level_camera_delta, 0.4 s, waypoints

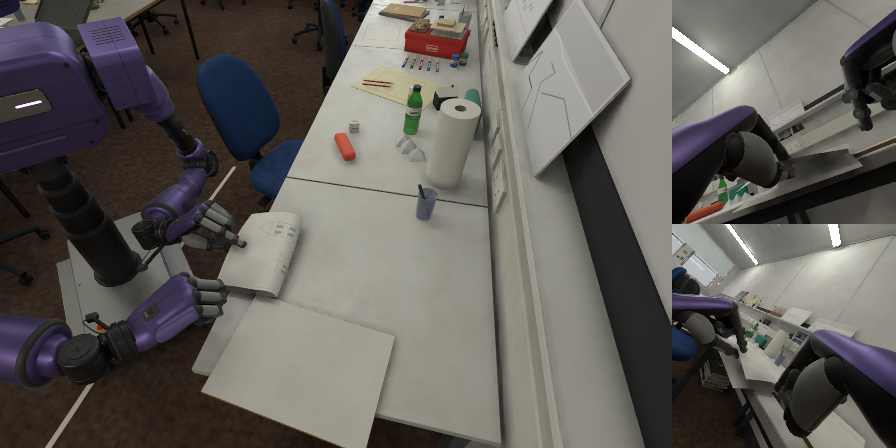R -327 918 575, 53 72 45, 55 -70 46, 0, tips 37 77 141, 30 83 218, 11 76 130, -17 70 116, -39 68 105. L -313 931 781, 91 36 -21, -38 92 -9, 0, tips 25 -66 219, 29 -90 220, 11 -79 109, -17 -75 98, -39 -73 89. Camera 977, 0 73 68, 100 0 0

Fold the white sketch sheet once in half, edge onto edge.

R500500500t500500500i500500500m500500500r500499500l500500500 L499511500500500499501t503488496i501509497m500500500r499500500l501500500
